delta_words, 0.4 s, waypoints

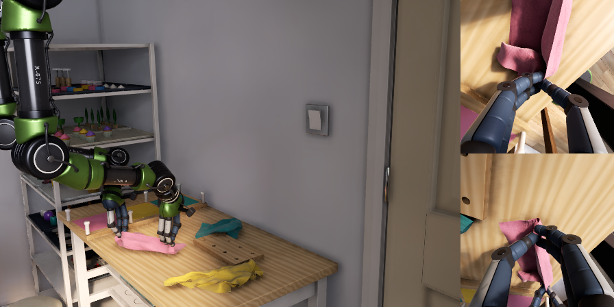R -200 557 1320, -9 99 5, -44 0 -90, 0, tips 0 -5 146, 12 4 147, -12 3 147. L -374 558 1402, 15 99 -7, -26 -3 -97, 0, tips 0 10 145, 12 2 146, -12 -1 146. Base. Camera 1383, -1 21 98, 100 3 0

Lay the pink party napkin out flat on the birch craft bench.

R left 15 down 19 near 30 tipnear 1 tipright 1 open 1t500533477i500474484m500475485 L left 14 down 18 near 30 tipaway 1 cw 2 tipleft 1t500467478i500524484m500526484 B500500500
